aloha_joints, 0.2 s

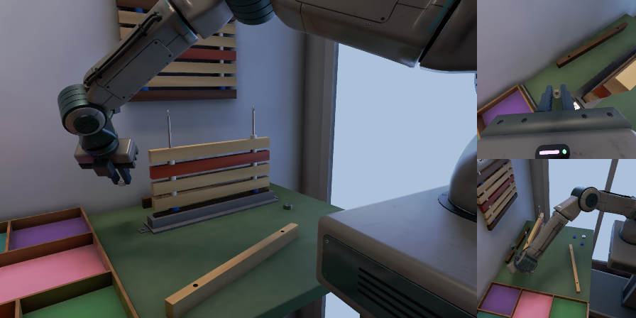R joints -33 62 22 70 -75 60 -65, 650 381 119, 60 -30 -74, -45 -89 0, 16. Torso joints 580. Base. Camera -103 461 315, 87 -45 -21, -46 -89 -1
[-0.571, 1.090, 0.376, 1.224, -1.308, 1.047, -1.128, 0.14, 0.580, 0.000, 0.000, 0.000]

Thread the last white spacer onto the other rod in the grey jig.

[-0.578, 1.043, 0.382, 1.181, -1.199, 1.190, -1.111, 0.11, 0.580, 0.000, 0.000, 0.000]
